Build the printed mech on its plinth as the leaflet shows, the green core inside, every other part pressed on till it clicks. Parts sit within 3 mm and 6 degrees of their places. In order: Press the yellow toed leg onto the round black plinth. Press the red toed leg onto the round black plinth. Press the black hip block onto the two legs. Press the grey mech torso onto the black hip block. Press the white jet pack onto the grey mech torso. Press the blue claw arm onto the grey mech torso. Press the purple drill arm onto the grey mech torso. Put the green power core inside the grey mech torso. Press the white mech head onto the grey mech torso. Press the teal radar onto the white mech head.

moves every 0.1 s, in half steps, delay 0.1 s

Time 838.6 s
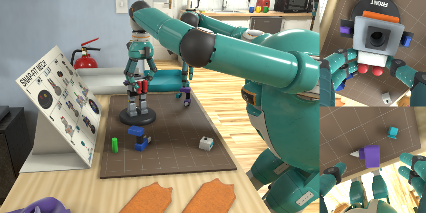C524 R529590522501600500524500597082t500450645i512549647m488548647e543539595 L485578477499600499582501557033t500524645i512474646m488474646e525534415

L500498502
hold
L500498500
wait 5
Lt500485495i500513496m500513496
L500500500t500499500i500501500m500501500
Lt500501500i500499500m500499500
Lt500502500i500497500m500497500
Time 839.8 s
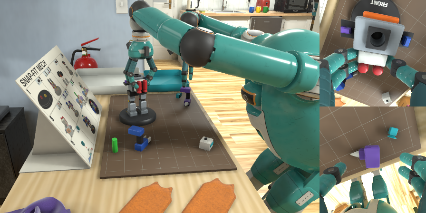C524 R529590522501600500524500597082t500450645i512549647m488548647e543539595 L485577477499600499582501557036t500526645i512473646m488473646e525534415

Lt500503500i500497500m500497500
Lt500509500i500492500m500492500
Lt500509500
Li500495500m500496500
Rt500502500i500499500 Lt500503500
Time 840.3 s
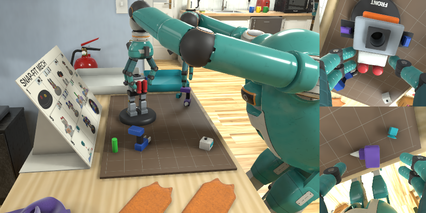C524 R529590522501600500524500597082t500450645i512549647m488548647e543539595 L485578477499600499582501557052t500534645i512466646m488465646e525534415

Rt500511500i500491500m500491500 L500496500
Rt500513500i500488500m500489500 L502488498
Ri500488500m500488500 L502478498
Rt500510500i500488500m500488500 L500472498
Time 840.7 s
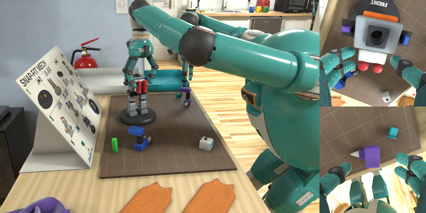C524 R529590522501600500524500597063t500460645i512540647m488541647e543539595 L485576476499600499582501557054t500536645i512465646m488465646e525533415

Rt500504500i500497500m500497500 L500470498
Rt500515497i500489498m500489498 L499468496
Rt500501500i500499500m500499500 L500470490
Rt500511498i500490498m500489498 L501474484e508478490
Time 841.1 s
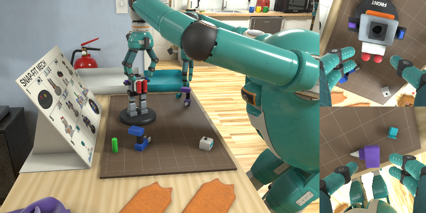C524 R529590522501600500524500597042t500471644i512530646m488531646e543539595 L485569476499600499582501557054t500536645i512465646m488465646e526530416

Rt500497502i500500501m500500501 L501486471500498500500e510476478
L499498462500496500500e510486466
Ri500503501 L498508454500494500500e509496458
Rm500502500 L499514447500490500500
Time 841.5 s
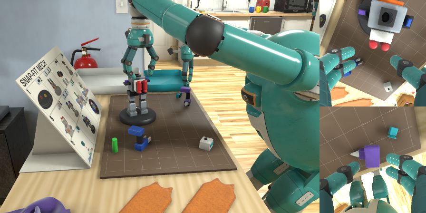C524 R529590522501600500524500597041t500470646i512529647m488529647e543539595 L485567469499600499581501559054t500536645i512465646m488465646e528526411

Rt500499500 L498514443500486500500
L498514441500484500500
L498516441500484500500
L496516444500486500500
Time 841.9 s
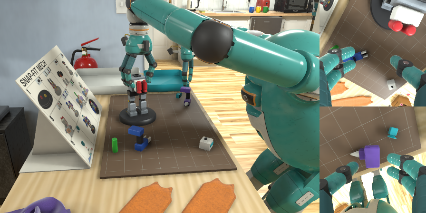C524 R529590522501600500524500597044t500469646i512530647m488530647e543539595 L485570457499600499575501567054t500536645i512465646m488465646e530527401

R500502500 L499514445500484498500
R500506500 L501516445500484498500
R500510500 L499518445500484500500
R500510498 L497518446500482500500
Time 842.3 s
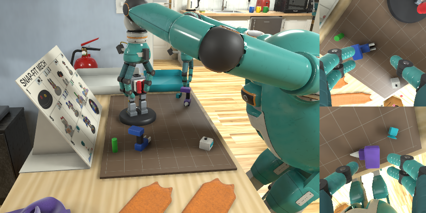C524 R529590522501600500524500597044t500469646i512530647m488530647e543540595 L485574445500600499566501575054t500536645i512465646m488465646e533530391

R502512498 L497518448500482500500
R502516500 L498518454500484500500
R502516502 L500522464500484500500
R500516500 L499526474500484500500e511506480
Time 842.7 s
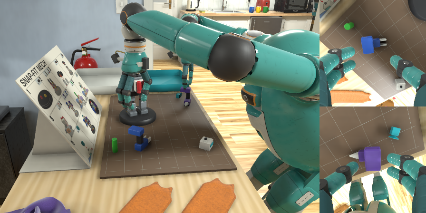C524 R530593522501600500524500597044t500469646i512530647m488530647e542541595 L484578434500600499556501583054t500536645i512465646m488465646e536532383

R500516500 L499530482502484500500e509502484
R500516500 L500532490502484500500e504508489
R500514500500502502500 L501534496500486500500
R500512500 L500532498500488500500
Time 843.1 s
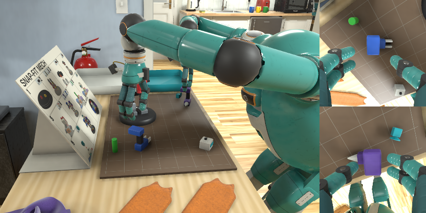C524 R529597522500600500525500597044t500469646i512530647m488530647e542543596 L484584431500600500546500589054t500536645i512465646m488465646e538533379

R500510500 L500526500500490500500
R500510500 L500524500
R500506500 L500514500500498500500
L500506500
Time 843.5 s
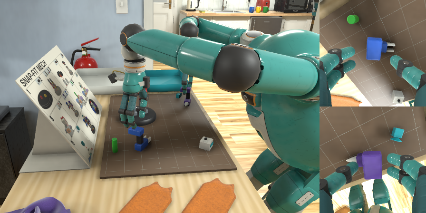C524 R529599522500600500525500597044t500469646i512530647m488530647e542544596 L484590430500600500540500591054t500536645i512465646m488465646e538536379

hold
hold
Lt500499500i500501500
L498504500t500497500i500502500m500502500
L498508500t500487498i500510499m500510499
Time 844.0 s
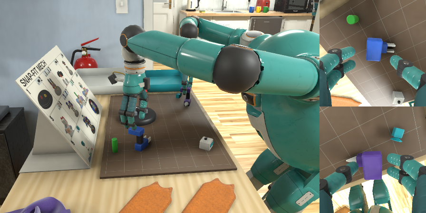C524 R530599522500600500525500597044t500469646i512530647m488530647e542544596 L484590430500600500540500592053t500536645i512465646m488465646e538536378

L500514502500502500500t500498500i500502500m500502500
L500518502t500487497i500511498m500511498
L500520500500502500500t500503501i500499501m500499501
L500520500
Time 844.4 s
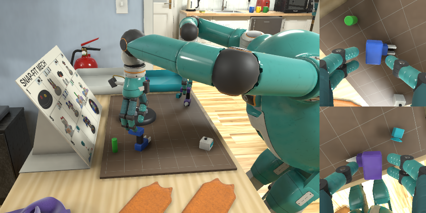C524 R530599522500600500525500597044t500469646i512530647m488530647e542544596 L484594431500600500541500591036t500526644i512473646m488473646e537538378

L498518502
L498518502
L500516502
L502512500
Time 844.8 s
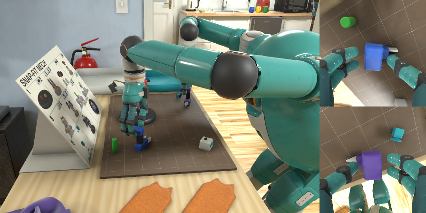C524 R529599522500600500525500597044t500469646i512530647m488530647e542544596 L484598431500600500541500591044t500531646i512470647m488470647e537539378

L500506500
hold
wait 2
Rt500506500i500495500m500495500 Lt500495500i500506500m500506500
hold
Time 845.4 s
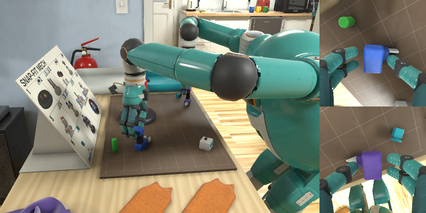C524 R529599522500600500525500597044t500469646i512530647m488530647e542544596 L484599431500600500541500591044t500531646i512470647m488470647e537540378

Ri500495500m500495500 Lt500495500m500506500
Rt500506500i500495500m500495500 Lt500495500i500506500m500506500
Rt500506500i500495500m500495500 Lt500495500i500506500m500506500
Rt500506500i500495500m500495500 Lt500495500i500506500m500506500
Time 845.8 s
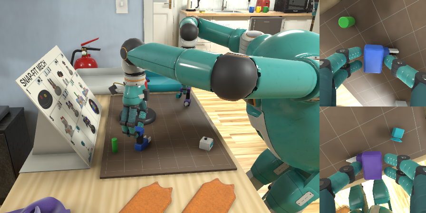C524 R529599522500600500525500597032t500475646i512524647m488525647e542544596 L484599431500600500541500591032t500525646i512476647m488477647e537540378

Rt500506500i500495500m500495500 Lt500495500i500506500m500506500
Rt500501500i500499500m500499500 Lt500495498i500505498m500505498
R500502500t500513495i500491497m500491497 Lt500483493i500513495m500514495
Rt500524488i500482493m500483493 Lt500472486i500521490m500522490
